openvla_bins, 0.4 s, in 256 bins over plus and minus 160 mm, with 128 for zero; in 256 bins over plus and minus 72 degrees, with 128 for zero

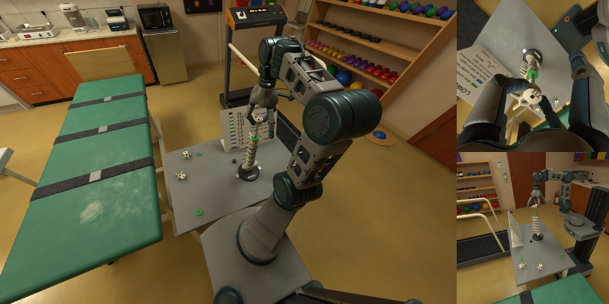R 133 -136 654, 0 62 78, -93 29 -23, 31, tips 0 -24 157, 97 0 156, 0 27 157, -97 0 156. Base. Head -22 52. Camera 857, 0 -62 -78

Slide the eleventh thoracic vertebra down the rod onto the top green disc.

128 130 131 128 128 128 26 128 128 128 128 128 128 128 128 128 128 128 128 128 128 128 128 128
